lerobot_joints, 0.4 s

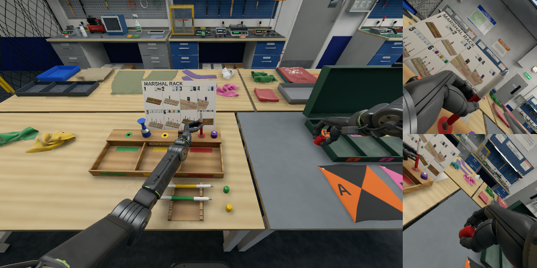R joints 116 91 -110 117 -104 62 -152, 467 -399 277, 0 0 -100, 100 4 0, 18, tips 14 24 104, 20 54 105, 5 54 105, -9 36 47, -19 35 43. L joints 31 1 -26 59 26 3 77, 700 4 144, 54 -84 -1, -84 -54 -2, 9, tips 13 -26 105, 17 -47 106, 4 -48 106, -10 -48 102, -23 -43 92. Torso joints 766. Base. Head 0 45. Camera 134 -2 639, 71 0 -71, 0 -100 0
{"right_j1.pos": 115.9, "right_j2.pos": 90.5, "right_j3.pos": -110.3, "right_j4.pos": 117.0, "right_j5.pos": -104.2, "right_j6.pos": 61.8, "right_j7.pos": -152.0, "right_grip.pos": 22, "right_thumb_x.pos": 13.6, "right_thumb_y.pos": 23.7, "right_thumb_z.pos": 104.2, "right_index_x.pos": 19.9, "right_index_y.pos": 53.8, "right_index_z.pos": 104.6, "right_middle_x.pos": 4.9, "right_middle_y.pos": 54.2, "right_middle_z.pos": 104.8, "right_ring_x.pos": -8.8, "right_ring_y.pos": 36.4, "right_ring_z.pos": 46.6, "right_little_x.pos": -18.7, "right_little_y.pos": 35.3, "right_little_z.pos": 42.7, "left_j1.pos": 30.9, "left_j2.pos": 0.6, "left_j3.pos": -25.5, "left_j4.pos": 58.9, "left_j5.pos": 25.6, "left_j6.pos": 3.1, "left_j7.pos": 76.6, "left_grip.pos": 11, "left_thumb_x.pos": 13.1, "left_thumb_y.pos": -26.1, "left_thumb_z.pos": 104.6, "left_index_x.pos": 17.2, "left_index_y.pos": -47.3, "left_index_z.pos": 105.7, "left_middle_x.pos": 3.9, "left_middle_y.pos": -48.3, "left_middle_z.pos": 106.0, "left_ring_x.pos": -10.1, "left_ring_y.pos": -48.2, "left_ring_z.pos": 102.0, "left_little_x.pos": -23.5, "left_little_y.pos": -43.0, "left_little_z.pos": 91.8, "t1.pos": 766.4, "forward.pos": 0.0, "left.pos": 0.0, "turn_left.pos": 0.0, "pan.pos": 0.0, "tilt.pos": 45.0}

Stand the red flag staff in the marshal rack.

{"right_j1.pos": 115.8, "right_j2.pos": 90.3, "right_j3.pos": -110.3, "right_j4.pos": 116.8, "right_j5.pos": -104.2, "right_j6.pos": 61.8, "right_j7.pos": -152.0, "right_grip.pos": 3, "right_thumb_x.pos": 13.3, "right_thumb_y.pos": 39.7, "right_thumb_z.pos": 99.3, "right_index_x.pos": 18.9, "right_index_y.pos": 47.7, "right_index_z.pos": 102.7, "right_middle_x.pos": 4.7, "right_middle_y.pos": 45.3, "right_middle_z.pos": 101.2, "right_ring_x.pos": -8.9, "right_ring_y.pos": 36.6, "right_ring_z.pos": 46.3, "right_little_x.pos": -18.3, "right_little_y.pos": 35.3, "right_little_z.pos": 42.8, "left_j1.pos": 31.2, "left_j2.pos": 0.7, "left_j3.pos": -26.1, "left_j4.pos": 57.8, "left_j5.pos": 25.8, "left_j6.pos": 3.9, "left_j7.pos": 76.9, "left_grip.pos": 0, "left_thumb_x.pos": 13.8, "left_thumb_y.pos": -39.3, "left_thumb_z.pos": 100.6, "left_index_x.pos": 16.6, "left_index_y.pos": -37.6, "left_index_z.pos": 102.1, "left_middle_x.pos": 4.0, "left_middle_y.pos": -46.2, "left_middle_z.pos": 105.3, "left_ring_x.pos": -11.1, "left_ring_y.pos": -48.1, "left_ring_z.pos": 102.0, "left_little_x.pos": -23.4, "left_little_y.pos": -43.0, "left_little_z.pos": 91.8, "t1.pos": 766.2, "forward.pos": 0.0, "left.pos": 0.0, "turn_left.pos": 0.0, "pan.pos": 0.0, "tilt.pos": 45.0}
